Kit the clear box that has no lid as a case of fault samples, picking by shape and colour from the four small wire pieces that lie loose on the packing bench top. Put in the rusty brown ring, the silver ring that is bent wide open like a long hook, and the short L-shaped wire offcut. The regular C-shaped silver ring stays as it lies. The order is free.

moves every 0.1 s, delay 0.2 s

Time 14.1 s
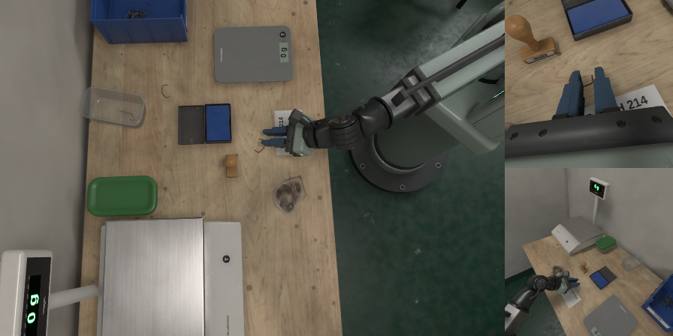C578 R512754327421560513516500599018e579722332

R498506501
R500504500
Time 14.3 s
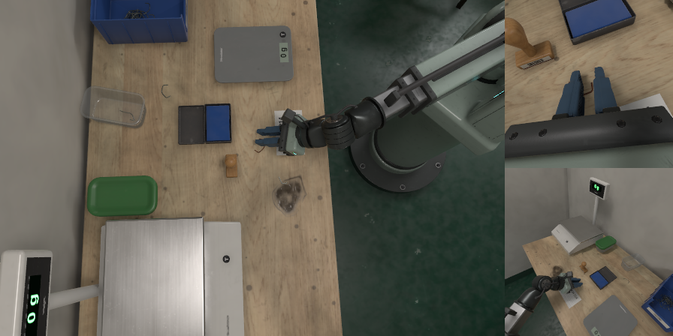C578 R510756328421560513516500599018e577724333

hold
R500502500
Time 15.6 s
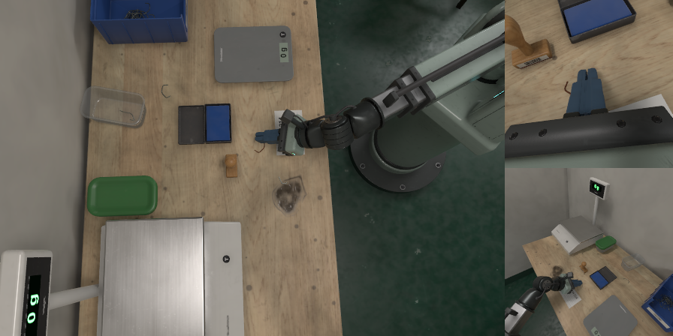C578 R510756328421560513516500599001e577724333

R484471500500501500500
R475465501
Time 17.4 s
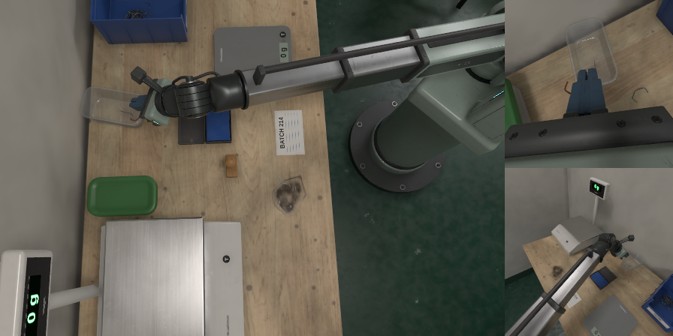C578 R430728342431569522530500595001e493693336

R454514517498501493500
R460515515498501494500
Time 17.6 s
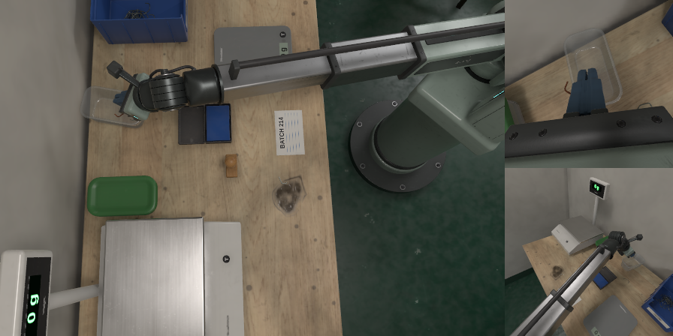C578 R420730346435573521531500595001e481693340

R468515513498501495500
R479512509498501496500
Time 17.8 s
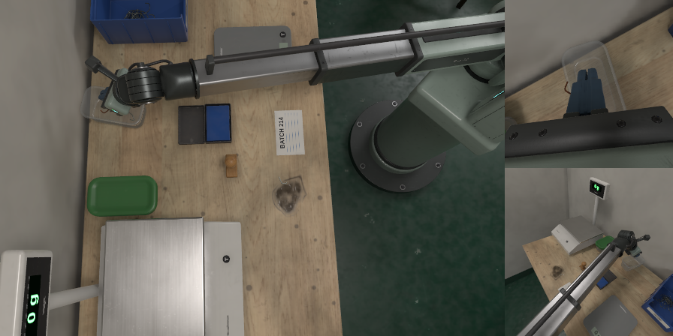C578 R411733349439576520531500595001e470694343

R487509505499500498500
R494504502
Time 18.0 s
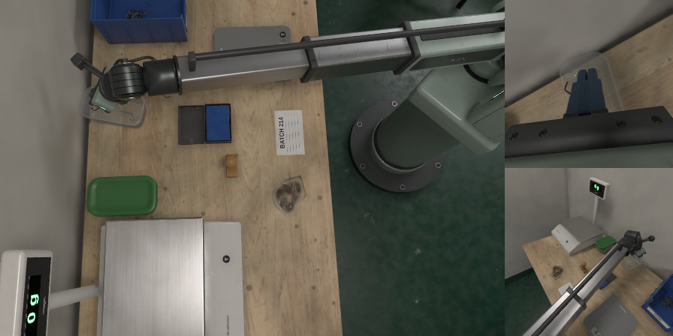C578 R406736351441579520532500595001e464695345

hold
hold
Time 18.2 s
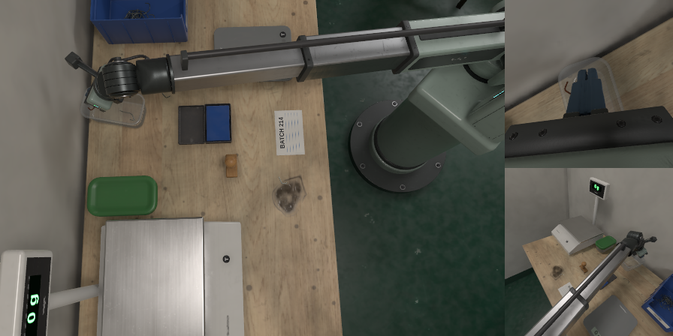C578 R404737352442579519532500595001e462696345

R500500500
R500501500
R500506500499500498500
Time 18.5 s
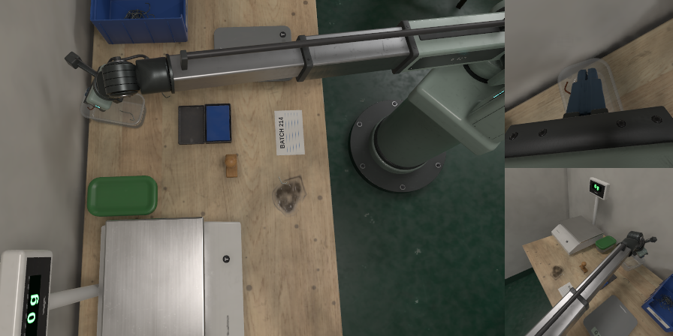C578 R404737352442579519532500595001e462696346

R499513500499500496500
R499524501499500495500
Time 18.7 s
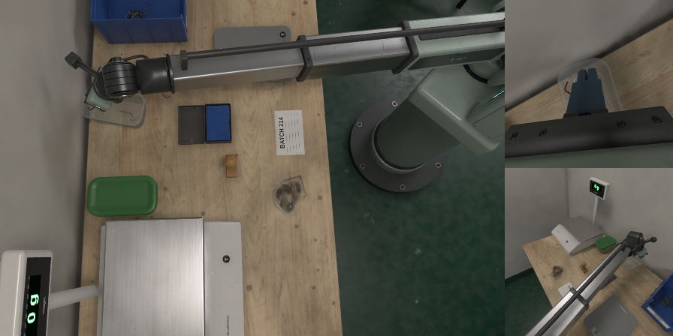C578 R404738352442579519532500595001e462697346

R500532501499500496500
R500532501499501497500
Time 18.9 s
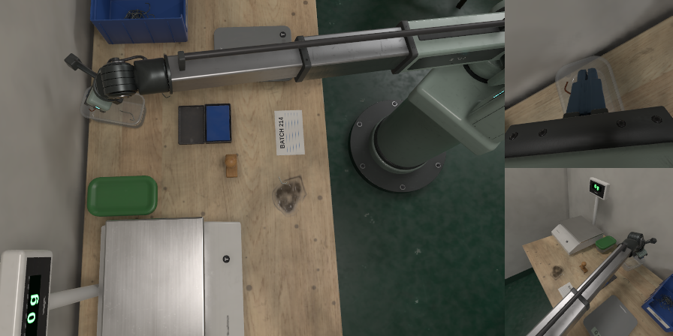C578 R404743352445582518532500595001e460700346

R500527500
R500518500500500500500
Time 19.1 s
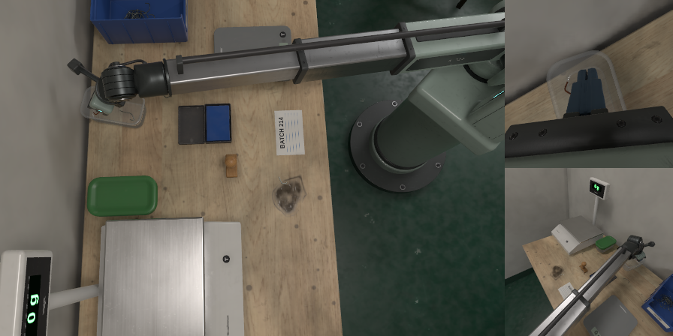C578 R404750352447583518532500595001e459705346

R500510500500500500514
R500503500500500500508
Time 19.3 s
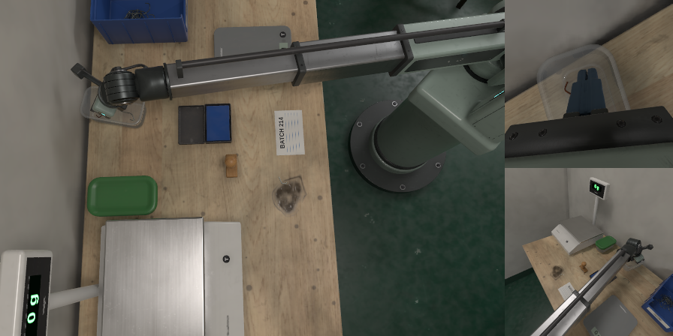C578 R404754352447583518532500595001e459709346

hold
hold
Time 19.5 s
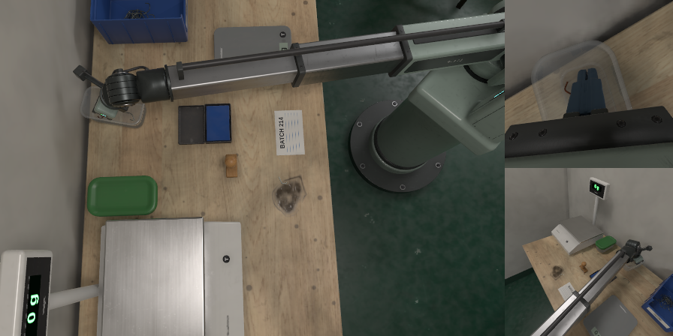C578 R404755352447583518533500595003e459710346

hold
R500500500
